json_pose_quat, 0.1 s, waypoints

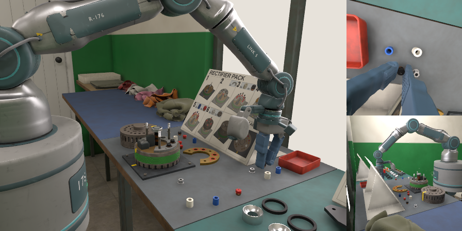R 684 113 25, -8 -2 -100, -95 -29 8, 14. Camera 328 -632 399, 10 96 -27, 99 -11 0
{"arm": {"position": [0.684, 0.113, 0.025], "rotation": [0.034, 0.803, -0.594, -0.025], "gripper": 0.014}}

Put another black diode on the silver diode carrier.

{"arm": {"position": [0.684, 0.113, 0.033], "rotation": [0.031, 0.803, -0.595, -0.023], "gripper": 0.010}}
